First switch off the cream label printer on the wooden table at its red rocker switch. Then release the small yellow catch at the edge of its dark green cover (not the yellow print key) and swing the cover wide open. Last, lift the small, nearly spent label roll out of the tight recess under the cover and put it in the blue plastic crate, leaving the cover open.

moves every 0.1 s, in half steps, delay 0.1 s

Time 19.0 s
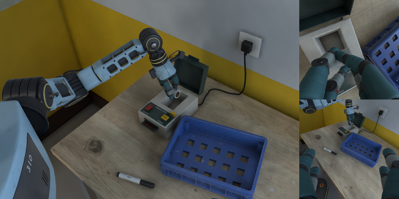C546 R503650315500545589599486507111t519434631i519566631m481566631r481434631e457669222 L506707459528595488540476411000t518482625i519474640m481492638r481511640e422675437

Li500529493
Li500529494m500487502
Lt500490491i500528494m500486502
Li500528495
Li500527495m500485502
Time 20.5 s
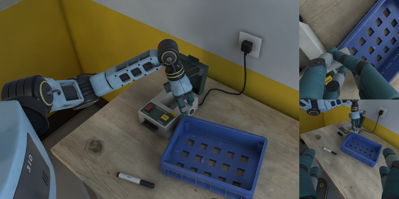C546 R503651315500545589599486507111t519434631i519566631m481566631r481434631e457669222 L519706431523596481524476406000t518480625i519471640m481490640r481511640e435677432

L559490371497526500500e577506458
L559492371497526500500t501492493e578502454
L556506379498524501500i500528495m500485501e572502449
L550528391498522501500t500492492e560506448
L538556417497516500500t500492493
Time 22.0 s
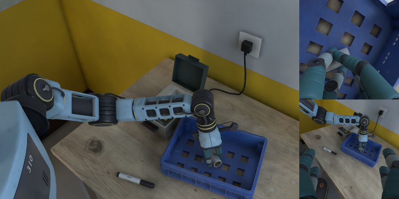C546 R503650315500545589599486507111t519434631i519566631m481566631r481434631e457669222 L534729397516595475502474403000t518480624i519471640m481489639r481511640e449683416

Lt500492492m500488502
Li500527496m500487502
Li500527495
Li500511499m500500501
Lt499495496i500505499m500502499r500499499
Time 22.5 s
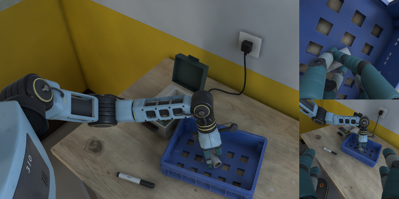C546 R503651314500545589599486507111t519434631i519566631m481566631r481434631e457669222 L534729397517595475502475403000t518480624i519471640m481490639r481511640e449683416

Lt495505503i500510493m500502494r500495493
Lt489517507i500510480m500499482r500501481
Lt485524508i500509470m500494471r500502470
Lt488521507i500507471m500492473r500504474
Li500505480r500503484
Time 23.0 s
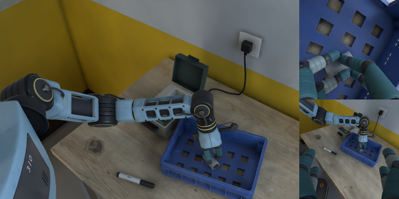C546 R503651315500545589599486507111t519434631i519566631m481566631r481434631e457669222 L534730397516595475502475403003t504499631i519480615m481491614r481510615e449683416

Lt497503501m500496492r500503494
Li500502496m500498497r500503497
Li500502498r500501497
L497484500t499498500i500502499r500500497
L497464500i500503500
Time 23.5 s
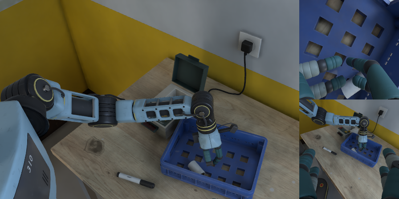C546 R503650315500545589599486507111t519434631i519566631m481566631r481434631e457669222 L534730397516595475502474403003t502502632i519483605m481487606r481513607e449683416

L498432501502500499500
L500402500503498495500
L503382500510496487500i500501500e507484515
L504378499515492477500i500501500e501488514
L507386499520488468500i500501500e495494512
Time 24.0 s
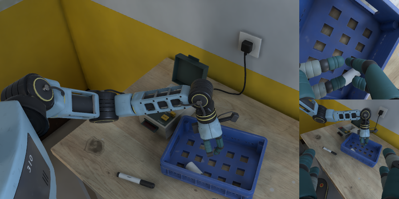C546 R503650315500545589599486507111t519434631i519566631m481566631r481434631e457669222 L535712397523595479503478402000t502500632i519486605m481487606r481512606e449680419

L509398498523486462500
L510408500527486460500t500499500i500501500e491490523
L512414498527486460500e491480530
L512422498525486461500e494480528
L509432498522488467500e498480525
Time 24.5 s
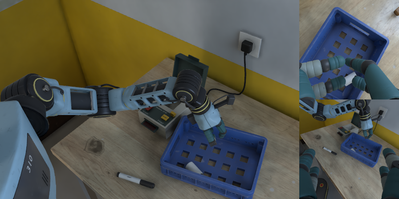C546 R503650315500545589599486507111t519434631i519566631m481566631r481434631e457669222 L538694398548588498509494401000t502500632i519487605m481487606r481512606e447678424

L506450498515492474500e500484518
L502468499e500488513
L499486498504498492500
hold
hold
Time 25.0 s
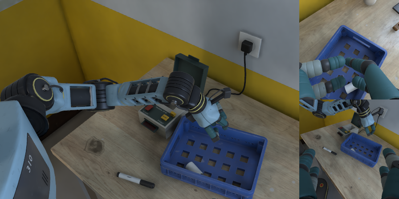C546 R503651315500545589599486507111t519434631i519566631m481566631r481434631e457669222 L539688398557582506512499401000t502500632i519487605m481487606r481512606e447676427

hold
Lt500501500i500500501r500501500
Lt503512504i500494510m500494509r500507509
Lt508533507i500477523m500477522r500523522
Lt512551503i500458525m500458525r500542525
Lt513551495i500458516m500458516r500542516
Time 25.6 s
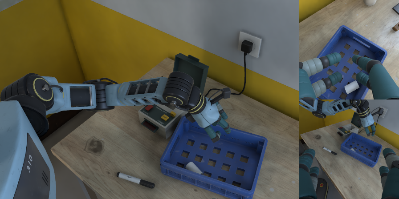C546 R503651315500545589599486507111t519434631i519566631m481566631r481434631e457669222 L539688398557582506512499401048t509531639i519467627m481467626r481533626e447676427

Lt509533493r500529506
Lt505517494i500482499m500482499r500518499
Li500491499m500491499r500509499
Lt501503499
hold
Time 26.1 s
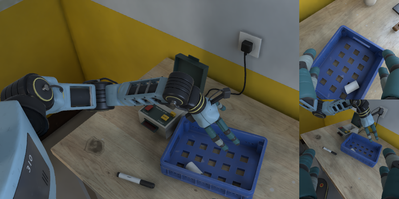C546 R503651315500545589599486507111t519434631i519566631m481566631r481434631e457669222 L539688398557582506512499401112t518565631i519434631m481434631r481566631e447676427

hold
hold
hold
hold
hold
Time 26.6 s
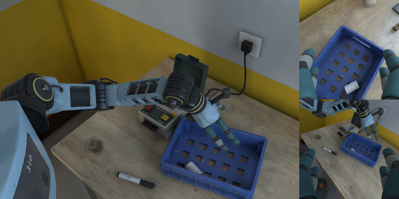C546 R503651315500545589599486507111t519434631i519566631m481566631r481434631e457669222 L539688398557582506512499401112t518566631i519434631m481434631r481566631e447676427

hold
hold
hold
hold
hold
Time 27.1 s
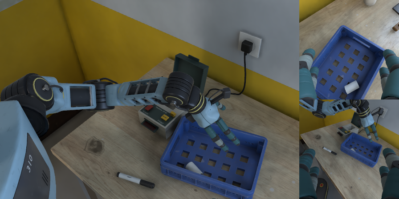C546 R503651315500545589599486507111t519434631i519566631m481566631r481434631e457669222 L539688398557582506512499401112t518566631i519434631m481434631r481566631e447676427

done
